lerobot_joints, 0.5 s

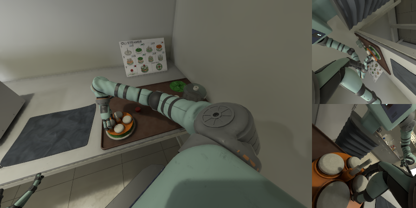R joints 56 24 -37 68 140 -137 -45, 447 -95 1064, 1 1 -100, -81 59 0, 53, tips 12 6 105, 18 71 106, 3 73 105. L joints -8 74 -16 127 -37 26 0, 369 224 1141, 90 -38 -21, 39 92 0, 81, tips 13 10 103, 18 -89 104, 3 -90 105. Torso joints 418. Base. Head -44 47. Camera 53 -54 1550, 49 -47 -73, -69 -72 1
{"right_j1.pos": 55.6, "right_j2.pos": 23.9, "right_j3.pos": -37.4, "right_j4.pos": 67.6, "right_j5.pos": 140.3, "right_j6.pos": -137.3, "right_j7.pos": -45.5, "right_grip.pos": 66, "right_thumb_x.pos": 12.1, "right_thumb_y.pos": 6.3, "right_thumb_z.pos": 104.7, "right_index_x.pos": 18.0, "right_index_y.pos": 71.4, "right_index_z.pos": 105.5, "right_middle_x.pos": 2.9, "right_middle_y.pos": 73.2, "right_middle_z.pos": 105.5, "left_j1.pos": -8.3, "left_j2.pos": 74.5, "left_j3.pos": -15.6, "left_j4.pos": 126.8, "left_j5.pos": -36.6, "left_j6.pos": 26.5, "left_j7.pos": 0.0, "left_grip.pos": 100, "left_thumb_x.pos": 12.7, "left_thumb_y.pos": 10.4, "left_thumb_z.pos": 103.3, "left_index_x.pos": 17.8, "left_index_y.pos": -89.1, "left_index_z.pos": 104.2, "left_middle_x.pos": 3.4, "left_middle_y.pos": -89.6, "left_middle_z.pos": 105.2, "t1.pos": 417.8, "forward.pos": 0.0, "left.pos": 0.0, "turn_left.pos": 0.0, "pan.pos": -43.7, "tilt.pos": 46.7}

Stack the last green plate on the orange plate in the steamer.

{"right_j1.pos": 56.5, "right_j2.pos": 24.6, "right_j3.pos": -37.9, "right_j4.pos": 68.2, "right_j5.pos": 141.7, "right_j6.pos": -137.3, "right_j7.pos": -44.5, "right_grip.pos": 74, "right_thumb_x.pos": 12.1, "right_thumb_y.pos": 3.3, "right_thumb_z.pos": 104.6, "right_index_x.pos": 17.9, "right_index_y.pos": 74.6, "right_index_z.pos": 105.5, "right_middle_x.pos": 2.9, "right_middle_y.pos": 75.3, "right_middle_z.pos": 105.4, "left_j1.pos": -8.3, "left_j2.pos": 74.5, "left_j3.pos": -15.6, "left_j4.pos": 126.8, "left_j5.pos": -36.6, "left_j6.pos": 26.5, "left_j7.pos": 0.0, "left_grip.pos": 100, "left_thumb_x.pos": 12.7, "left_thumb_y.pos": 10.3, "left_thumb_z.pos": 103.3, "left_index_x.pos": 17.8, "left_index_y.pos": -89.0, "left_index_z.pos": 104.3, "left_middle_x.pos": 3.4, "left_middle_y.pos": -89.5, "left_middle_z.pos": 105.3, "t1.pos": 417.8, "forward.pos": 0.0, "left.pos": 0.0, "turn_left.pos": 0.0, "pan.pos": -43.7, "tilt.pos": 46.7}
